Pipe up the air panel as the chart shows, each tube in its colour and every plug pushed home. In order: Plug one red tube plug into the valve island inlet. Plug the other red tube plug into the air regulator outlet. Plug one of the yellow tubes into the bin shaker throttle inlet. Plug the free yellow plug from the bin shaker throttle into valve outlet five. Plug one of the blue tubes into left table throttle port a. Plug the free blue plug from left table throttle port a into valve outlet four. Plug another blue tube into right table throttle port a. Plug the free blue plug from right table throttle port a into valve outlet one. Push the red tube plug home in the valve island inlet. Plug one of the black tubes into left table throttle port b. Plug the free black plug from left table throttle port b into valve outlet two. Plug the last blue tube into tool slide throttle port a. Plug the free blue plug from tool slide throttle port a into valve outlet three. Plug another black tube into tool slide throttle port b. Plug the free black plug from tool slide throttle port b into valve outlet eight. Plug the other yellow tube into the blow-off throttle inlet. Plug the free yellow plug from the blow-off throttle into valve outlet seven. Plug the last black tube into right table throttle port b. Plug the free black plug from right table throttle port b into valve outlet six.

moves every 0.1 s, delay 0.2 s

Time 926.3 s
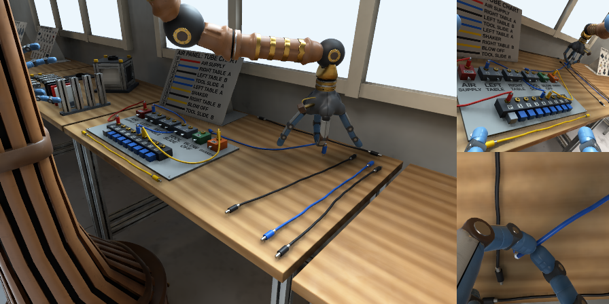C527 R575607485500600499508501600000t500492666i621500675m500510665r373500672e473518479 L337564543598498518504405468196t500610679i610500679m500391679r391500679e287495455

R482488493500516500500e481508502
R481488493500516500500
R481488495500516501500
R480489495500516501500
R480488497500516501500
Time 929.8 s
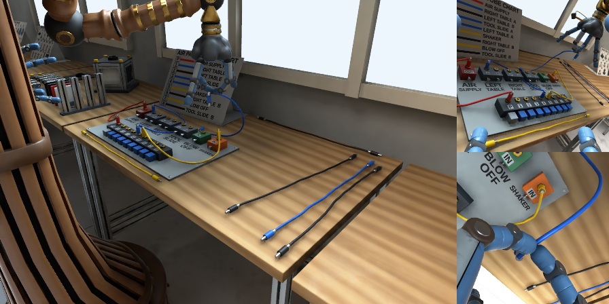C527 R489570507500600501582500442000t500492666i621500675m500510665r373500672e388517493 L337564543598498519504405468196t500610679i610500679m500391679r391500679e287495455

hold
hold
hold
R500500499
R501501499
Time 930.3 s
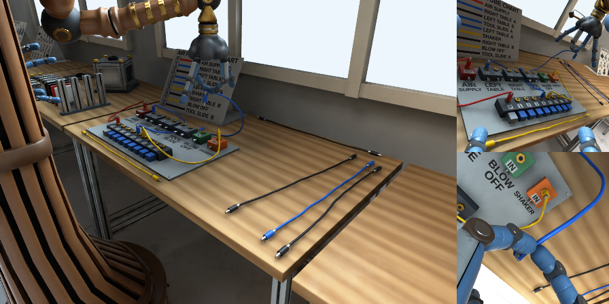C527 R487570508500600501581501441000t500492666i621500675m500510665r373500672e387516494 L337564543598498518504405468196t500610679i610500679m500391679r391500679e287495455

hold
hold
hold
hold
hold
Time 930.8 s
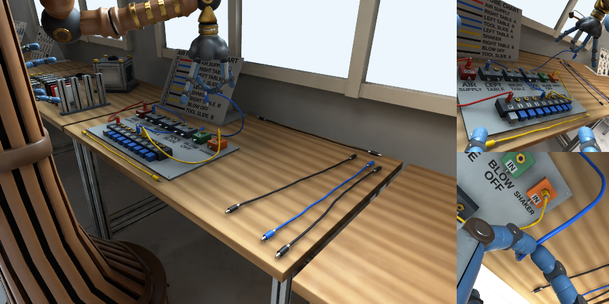C527 R487570508500600501581501441000t500492666i621500675m500510665r373500672e387516494 L337564544598498518504405468196t500610679i610500679m500391679r391500679e287495455

R488500510500507500500e487491504
R476500522500513500500
R472500528500515500500e468465527
R473499527500515500500e470462530
R476499526500512500500
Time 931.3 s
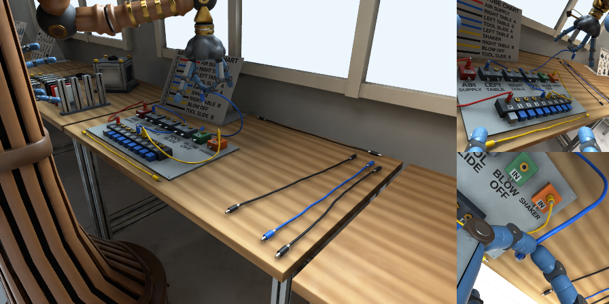C527 R483570513500600501574501433000t500492666i621500675m500510665r373500672e381512496 L337564543598498519504405468196t500610679i610500679m500391679r391500679e287495455

R479500524499509500500
R481502524500507500500
R481504525500505499500
R480505527500505500500
R480505528500505500500
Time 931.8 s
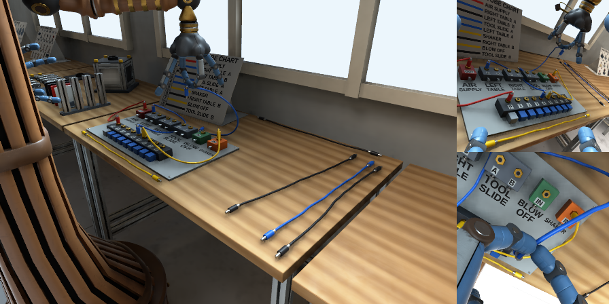C527 R470571528500600501559501419000t500492666i621500675m500510665r373500672e369498506 L337564544598498518504405468196t500610679i610500679m500391679r391500679e287495455

R482506527500505500500
R483508525501505500500
R484509524501505500500
R485509524500505500500
R486508523500505500500
